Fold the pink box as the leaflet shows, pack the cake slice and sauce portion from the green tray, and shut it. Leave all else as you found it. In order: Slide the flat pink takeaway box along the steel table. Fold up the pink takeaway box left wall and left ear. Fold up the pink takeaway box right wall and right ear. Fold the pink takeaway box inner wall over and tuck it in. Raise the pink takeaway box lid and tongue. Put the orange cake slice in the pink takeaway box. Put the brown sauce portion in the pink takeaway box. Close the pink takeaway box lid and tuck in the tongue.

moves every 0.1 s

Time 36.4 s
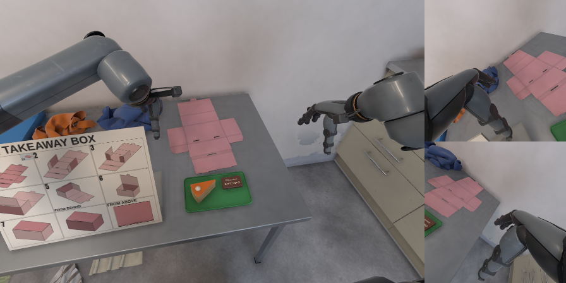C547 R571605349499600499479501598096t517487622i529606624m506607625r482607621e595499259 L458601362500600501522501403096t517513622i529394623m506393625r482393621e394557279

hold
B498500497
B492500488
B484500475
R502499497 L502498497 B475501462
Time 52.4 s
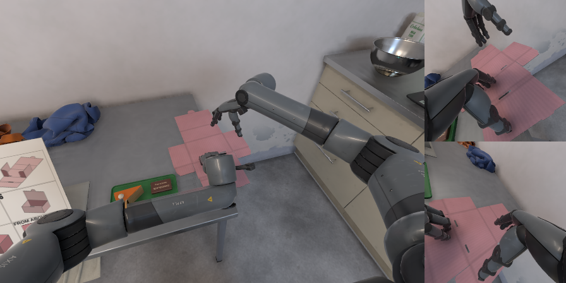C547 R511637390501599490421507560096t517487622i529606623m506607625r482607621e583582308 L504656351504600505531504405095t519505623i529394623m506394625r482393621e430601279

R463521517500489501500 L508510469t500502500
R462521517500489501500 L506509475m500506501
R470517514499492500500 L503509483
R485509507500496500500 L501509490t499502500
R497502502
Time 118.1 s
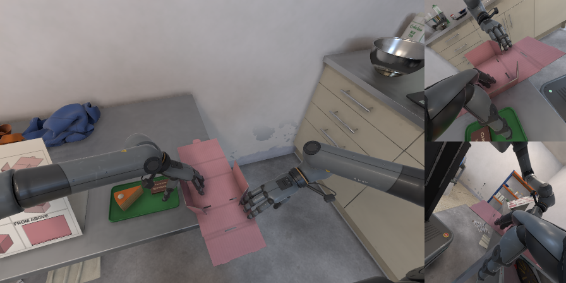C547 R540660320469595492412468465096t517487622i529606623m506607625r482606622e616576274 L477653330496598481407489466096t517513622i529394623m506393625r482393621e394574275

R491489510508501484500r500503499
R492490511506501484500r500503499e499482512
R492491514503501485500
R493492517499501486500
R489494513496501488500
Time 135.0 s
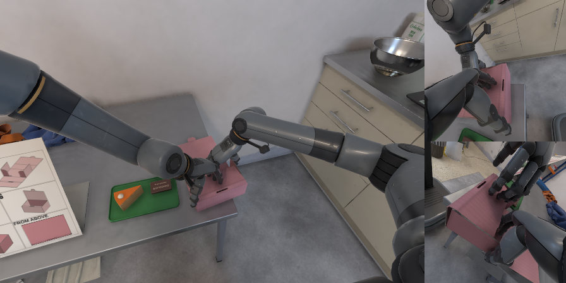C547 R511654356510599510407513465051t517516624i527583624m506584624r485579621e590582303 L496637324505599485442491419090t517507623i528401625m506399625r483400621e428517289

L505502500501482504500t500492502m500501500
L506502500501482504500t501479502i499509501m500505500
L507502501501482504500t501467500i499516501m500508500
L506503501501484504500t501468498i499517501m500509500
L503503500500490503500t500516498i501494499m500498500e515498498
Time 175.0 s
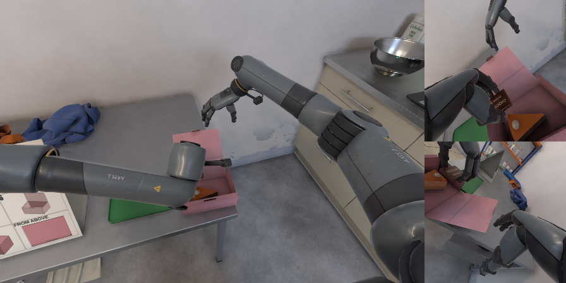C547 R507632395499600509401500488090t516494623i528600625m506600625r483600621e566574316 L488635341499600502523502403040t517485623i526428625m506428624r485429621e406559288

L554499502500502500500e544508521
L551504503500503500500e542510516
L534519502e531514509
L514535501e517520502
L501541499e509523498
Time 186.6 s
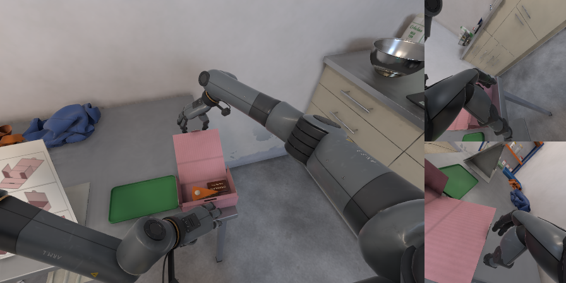C547 R482639392498600510401499489056t517511624i527583625m506583624r484583621e550577317 L492648299496597524416510447096t517513622i529397625m506393625r482393621e394558278

R503493488 L498500506
R506487477 L498499505
R507481472
R507479472e537497495
R506480471499500500500
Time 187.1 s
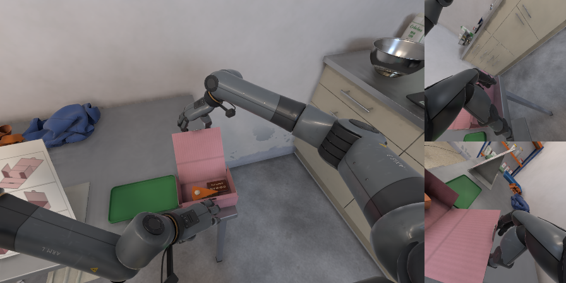C547 R485630380498599510401500489056t517511624i527583625m506583624r484583621e567577315 L491647301496597524416510447096t517513622i529397625m506393625r482393621e393556278

R505482471 L499500501
R506482469498500500500t500499500
R507482467497500499500
R508483465496500499500 Lr500500501
R508486463495500499500
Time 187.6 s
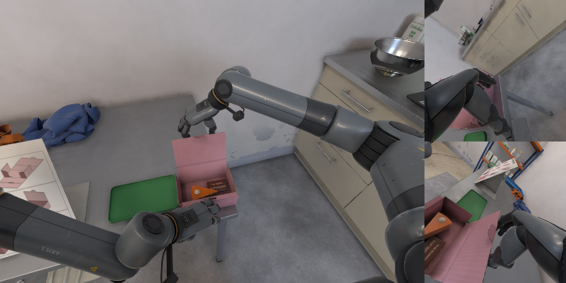C547 R489621362500600506401500490056t517510624i527583625m506583624r484583621e582575310 L491647301496597524416510447096t517513622i529397625m506393625r482393621e393556278

R508490462495500499500
R508495462495500499500e521494489
R508500461496500500500e521495488
R508506460497500500500 Lr500500499
R508513462
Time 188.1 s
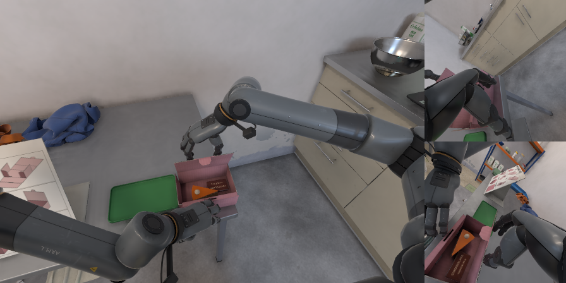C547 R493620340500600500400500490057t517510624i527583625m506583624r484583621e594573304 L491647301496597524416510447096t517513622i529397625m506393625r482394621e393556278

R507519466 L500500500
R505522472499499500500i500499500
R504522479 L500499500r500498500
R503517488i500499500 L500495498
R501510495 L501491496
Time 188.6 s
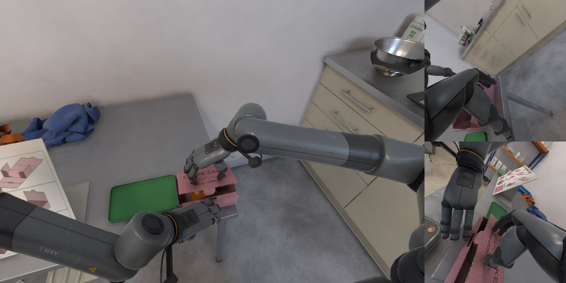C547 R496630329500600499401500490056t516510624i527583625m506583624r484583621e600576297 L491646300496597524416510447096t517513622i529397625m506393625r482392621e393556278

R500507497t501501500 L501488497
R500506497 L500488499r500501500e500487501
L500492500
hold
hold
R500500500
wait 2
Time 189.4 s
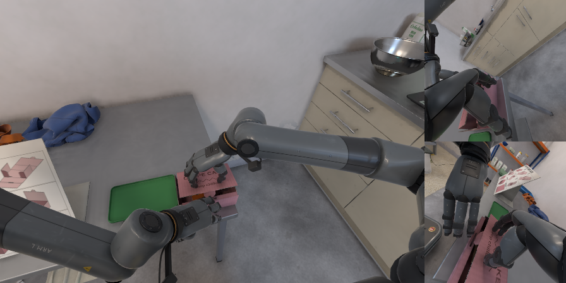C547 R496632328500600499401500489056t517511624i527583625m506583624r484583621e600577297 L491642300496597524416510447096t517513622i529397625m506393625r482393621e393552278

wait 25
Rt500500501
hold
hold
Rt500499500
Rt500499499
hold
hold
hold
hold
hold
hold
hold
hold
hold
hold
hold
hold
hold
hold
hold
Rt500501500
hold
hold
hold
hold
Ri500501500
hold
hold
hold
hold
hold
hold
hold
Rt500500501
hold
hold
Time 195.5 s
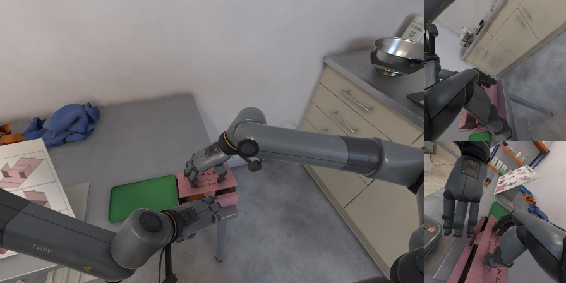C547 R496632328500600499401500489056t517511624i527583625m506583624r484583621e600577297 L491642300496597524416510447096t517513622i529397625m506393625r482393621e393552278

hold
hold
Rt500500499
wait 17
R501503500 L500500503501501500500
R502506500499501499500 L500500505
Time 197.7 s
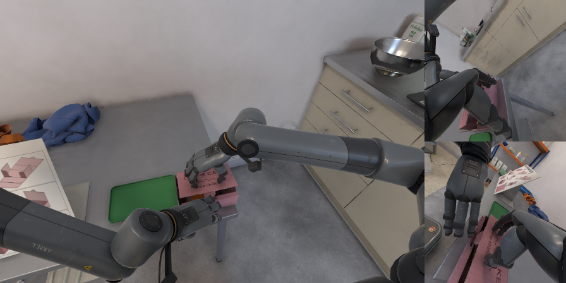C547 R496633328501600499401500490056t517511623i527584625m506583624r484583621e600577297 L491642301496597525415510448096t517513622i529397625m506393625r482393621e393552278

R502506500i500499500 L499500505
R501504500
R501505499 L499500502500500501500
L499500503
R501506499 L500500503
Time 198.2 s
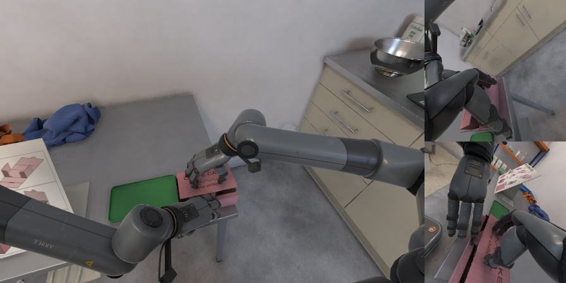C547 R496634329501600499400501491056t516510623i527584625m506583624r484583621e600577297 L491642302495597525415509448096t517513622i529397625m506393625r482393621e393551278

R501507499t500500501 L500500503
hold
Ri500498500
Rt501500500
hold
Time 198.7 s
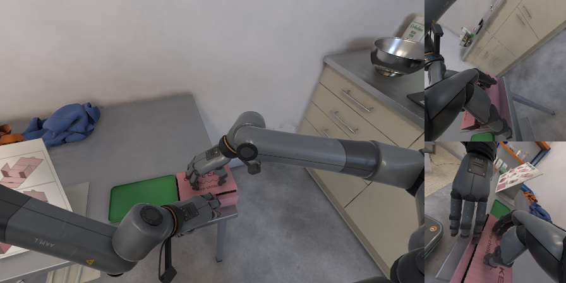C547 R496635328501600498400501490055t517511624i527582625m506583624r484583621e600578296 L491642303495597525415509448096t517513622i529397625m506393625r482393621e393551278

Rt500502499i500498500m500499500 L500499500
Rt500507499i500496500m500497500
Rt500508500
Rt500498500i500502500m500501500
Ri500505500
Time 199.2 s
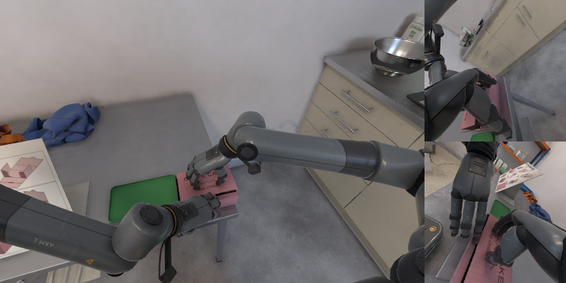C547 R496635328501600498400501490049t517515623i527580625m506582624r484583621e600578296 L491642303496597525415509448096t517513622i529397625m506393625r482393621e393551278

Rt500494500
Ri500504500
hold
hold
hold
hold
Ri500499500
hold
hold
hold
Ri500499500
Ri500498500
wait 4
Ri500499501
hold
hold
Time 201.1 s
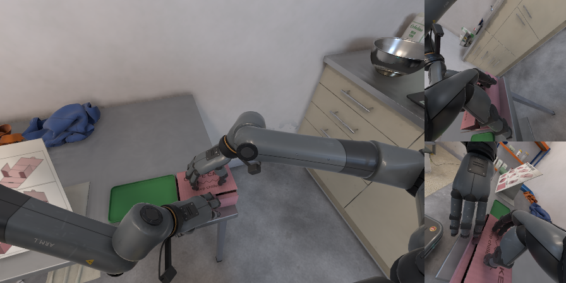C547 R496635328501600498400501490056t517511623i527583625m506583624r484583621e600578296 L491642303496597525415509448096t517513622i529397625m506393625r482393621e393551278

Ri500499500
hold
hold
Ri500499499
hold
Ri500500499
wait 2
L500500499
L501502496
R500500499 L502505493
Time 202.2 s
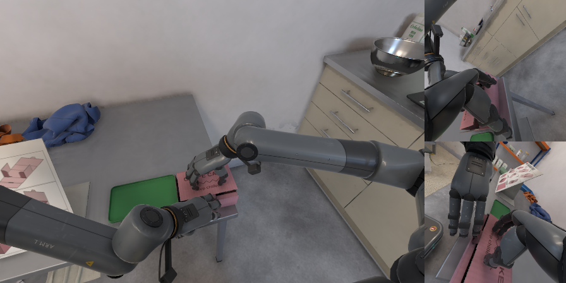C547 R496635328501600498400501490055t517511623i527582624m506583624r484583621e600578296 L491642302496597525415509448096t517513622i529397625m506393625r482393621e393551278

R500501499 L501511494
L500515498
R500502500 L499513502
R501504500 L498511506
R501506501t500499500i500501501 L499510508
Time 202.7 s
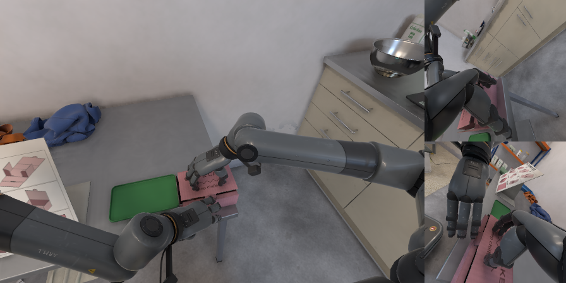C547 R497636328501600499400501490055t516510623i527582624m506583624r484583621e601578297 L492645303498596528416513448096t517513622i529397625m506393625r482390620e393557278

R501506501 L499509507r500503502
R501505501t501500500 L499509506r500505502
R501506501i500502500 L498509507r501505502
Ri500503500 L497509508r501505502
L497509509r501505502
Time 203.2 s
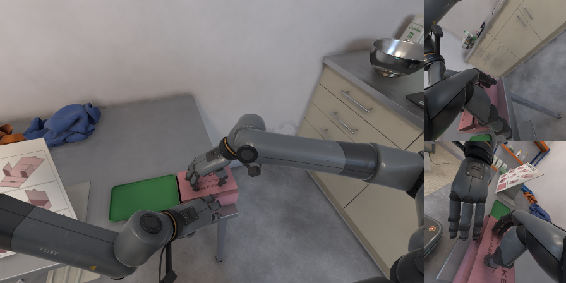C547 R496636329501600499400501490056t516510623i527581625m506583624r484583621e600579297 L491645304498596529415514449096t517513622i529397625m506393625r482392620e392557278

L497509510r501505502
Ri500503500 L496510510
R501508501 Lr500504502
R501510501i500504500
R501513501
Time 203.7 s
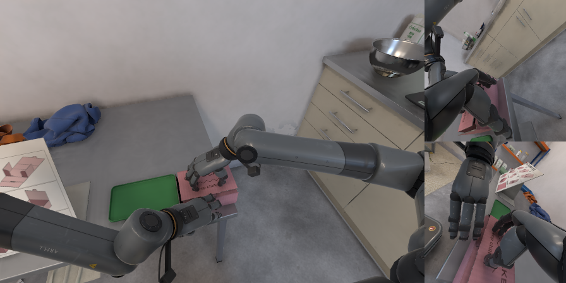C547 R496637329501600500400501490056t516510623i527582624m506583624r484583621e600579298 L492645305499596529414514450096t517513622i529397624m506393625r482393621e392557278

R501515501t502500501
hold
Rt502501501
R502515501i500505501 Lr500504502
Ri501506501
hold
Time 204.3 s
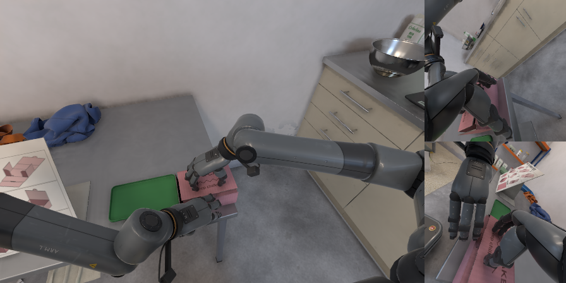C547 R496637329501600500400501490056t516510624i527581625m506583624r484583621e600579298 L491645305499596529414514450096t517513622i529397624m506393625r482393621e392557279

hold
Rt502501500i501507500
hold
Rt503502500i501508500
Lr500503502
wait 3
Ri501508500
Lr500503501
Ri501509500
Ri501509501
Lr500503501
hold
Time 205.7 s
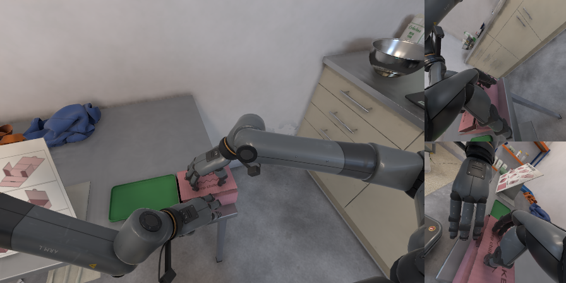C547 R496636329500600500400500490055t517511623i527582625m506583624r484583621e600579298 L491644305499596529415514450096t517513622i529397624m506393625r482393621e391557278

R501515500499500499500 Lr500503500
hold
Ri501510500
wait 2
Ri501510499 Lr500503502
Rt503501501
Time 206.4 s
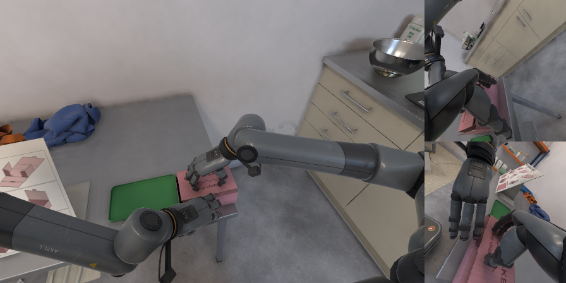C547 R496636329500600500401500490055t517511623i527582625m506583624r484583621e600579298 L491645305498596529415514450096t517513622i529397624m506393625r482393620e392556279

hold
Lr500503502
Rt504501500i500503500
Ri500502500
Ri500501500 Lr500503502
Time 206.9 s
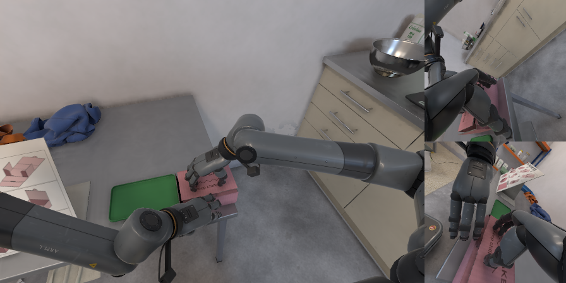C547 R496637329501600500401501490059t516510623i527588624m506583624r484583621e600579298 L491645305499596529414514450096t517513622i529397624m506393625r482393621e392556279

Ri500499500
hold
Rt505503500i500498500
Rt505503501i500497501 Lr500504502
hold
Rt505504501i500496501
Ri500495500
Ri499494500 Lr500504501
Rt505505500
Ri499493500
hold
Rt506506500i499492500
Ri499491500
Rt506507500
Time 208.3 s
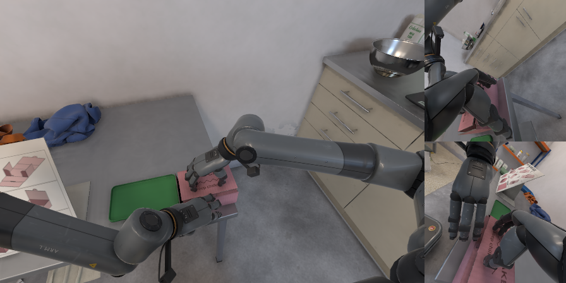C547 R496637329500600500401500490059t517509623i527585625m506583624r484583621e600579298 L492645305499596529414514450096t517513622i529396624m506393625r482393621e392556278

Ri499490500
Rt506508500i499489500
hold
Rt506509500i499488500
Ri499488500 Lr500505501
Rt505509500i499487499
hold
Rt504509500
Rt504509501i499492500
hold
Ri499494500
hold
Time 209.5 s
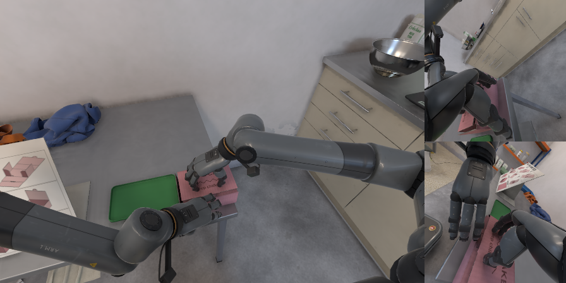C547 R496637329501600500401501490054t518511624i527580625m506583624r484583621e600579298 L492645305499596529414514450096t517513622i529396624m506393625r482393621e392556279

Ri500495500 Lr501505503
Ri500496500
Rt503508499
Ri500497500
Ri500498500
hold
Rt502507500i500499500
hold
Ri500499501
Ri500500501
Rt502506500 Lr500505501
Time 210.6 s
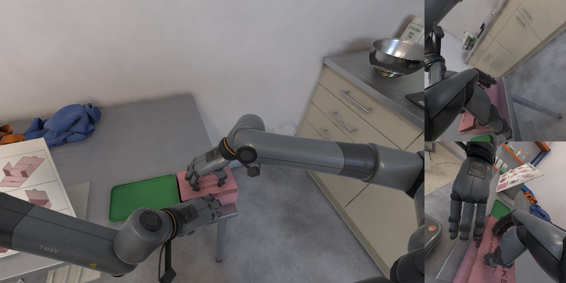C547 R496637329500600500400500490054t518512624i527580625m506583624r484583621e600579298 L491644305499596529415514450096t517513622i529396624m506393625r482393621e392556278

Ri500501500
Rt501505500
Ri500502500
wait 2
Rt501504500i500502500
Ri500503500
R501514501i500503501
Rt500503500i500503501
Ri500504501
